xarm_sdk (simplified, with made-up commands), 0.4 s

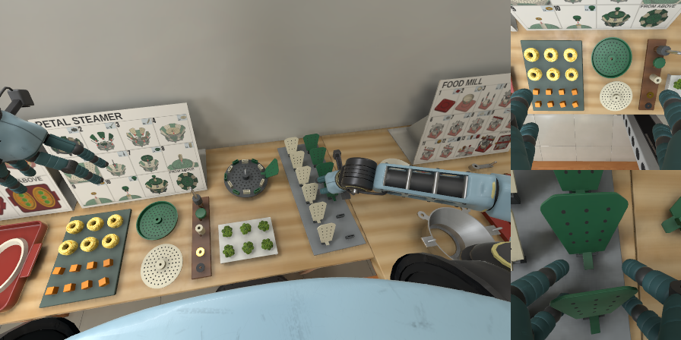R 401 -317 44, 36 -15 -92, -5 -99 14, 48, tips 18 -32 131, 19 32 131, -19 32 131, -19 -32 131. L 368 322 322, 0 0 -100, 0 -100 0, 112, tips 19 66 131, 19 -66 131, -19 -66 131, -19 66 131. Base. Head -9 57. Camera 122 -10 640, 53 -8 -84, -15 -99 0
right.set_servo_cartesian([400.6, -316.9, 43.7, 171.4, -21.3, 0.4])
right.set_gripper_position(364)
right.move_thumb(18.5, -32.1, 131.3)
right.move_index(18.6, 31.9, 130.9)
right.move_middle(-18.6, 32.0, 131.3)
right.move_ring(-18.6, -31.7, 131.2)
left.set_servo_cartesian([367.7, 322.0, 321.8, -180.0, 0.1, 0.0])
left.set_gripper_position(850)
left.move_thumb(18.6, 66.1, 131.0)
left.move_index(18.6, -66.1, 131.0)
left.move_middle(-18.6, -66.1, 131.0)
left.move_ring(-18.6, 66.2, 131.0)
base.move(0.0, 0.0, 0.0)
head.move(-8.7, 57.2)

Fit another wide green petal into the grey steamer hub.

right.set_servo_cartesian([398.4, -315.6, 46.4, 178.4, -25.6, 2.2])
right.set_gripper_position(367)
right.move_thumb(18.4, -32.3, 131.3)
right.move_index(18.6, 32.2, 130.9)
right.move_middle(-18.6, 32.4, 131.3)
right.move_ring(-18.6, -32.1, 131.2)
base.move(-0.1, 0.2, 0.0)
head.move(-8.6, 57.2)
